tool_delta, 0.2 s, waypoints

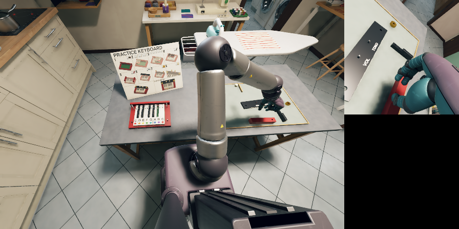R 537 565 367, 2 100 -5, 100 -2 6, 23, tips 15 28 125, 24 66 126, 6 66 125, -10 40 66, -21 39 60. Base. Head -4 60. Camera 667, 0 87 50, 100 0 0

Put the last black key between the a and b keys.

R493591506499503500499t500500500m500499500r500500500l500500500 B500500500
